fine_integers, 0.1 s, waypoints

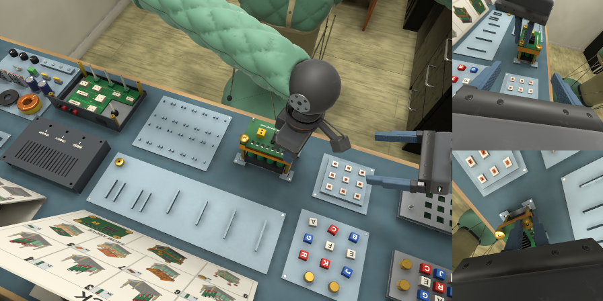R 753 212 93, 0 0 -100, 98 -21 0, 20. L 728 373 137, 0 -91 -41, -100 0 0, 96. Base. Camera 1134 222 698, -47 -21 -86, -38 93 -1
75332,21158,9330,24430,19731,33,2038,72764,37297,13656,15114,-15103,9855,9637,0,0,0

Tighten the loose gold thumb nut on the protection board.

75342,21154,9533,27714,14831,44,0,72797,37289,13640,15184,-15153,9781,9637,-1,2,9
